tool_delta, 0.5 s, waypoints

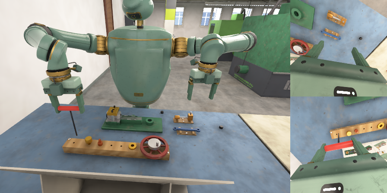R -271 289 440, 3 100 -3, 100 -4 -4, 79. L 248 285 552, 0 100 0, 100 0 10, 90. Base. Camera 473, 1 46 89, 100 -2 0

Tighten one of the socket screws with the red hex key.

R589582461502503470491 L500500500 B500500500
